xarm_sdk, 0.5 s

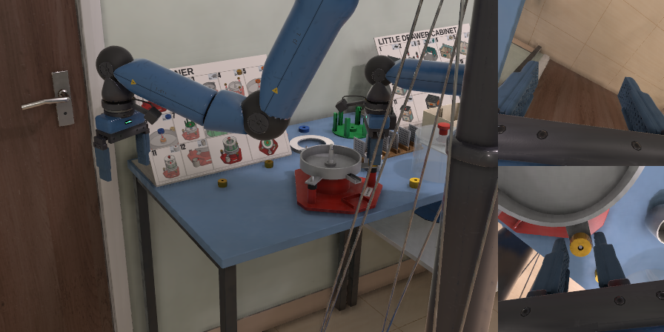R 209 -159 92, 0 0 -100, 61 -79 0, 31. L 499 396 177, 0 0 -100, 0 100 0, 94. Base. Camera -515 1176 749, 59 -69 -42, -76 -65 -1
right.set_servo_cartesian([208.8, -159.4, 91.9, -179.9, 0.2, 37.8])
right.set_gripper_position(284)
left.set_servo_cartesian([498.9, 396.5, 177.1, 180.0, 0.0, -180.0])
left.set_gripper_position(850)
base.move(0.0, 0.0, 0.0)

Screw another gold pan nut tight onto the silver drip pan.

right.set_servo_cartesian([265.3, -159.1, 133.9, -180.3, 0.6, 62.4])
right.set_gripper_position(329)
left.set_servo_cartesian([499.1, 396.7, 177.2, 180.0, 0.0, -180.0])
base.move(-0.1, -0.1, 0.0)
